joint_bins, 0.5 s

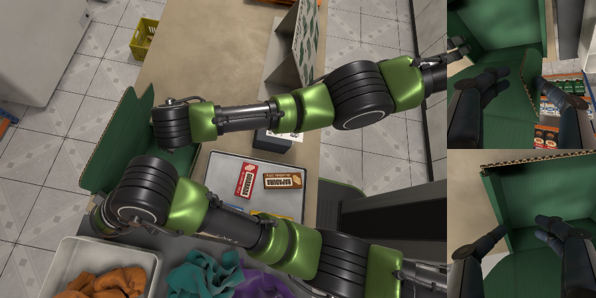R joints -22 57 33 -37 -94 -60, 760 -21 102, 26 7 -96, 6 99 9, 41, tips 0 -30 146, 12 28 147, -12 28 147. L joints -5 44 72 -24 -82 -102, 800 168 197, 37 -29 -88, 40 91 -13, 33, tips 0 26 145, 12 -24 147, -12 -25 147. Torso joints 588. Base. Camera 590 201 727, 3 -34 -94, -97 -24 5

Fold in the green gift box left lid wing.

128 129 126 128 129 129 52 128 129 127 128 128 128 128 128 128 126 129 129 134 112 164 57 128 128 129 128 128 128 128 128 128 128 128 128 128
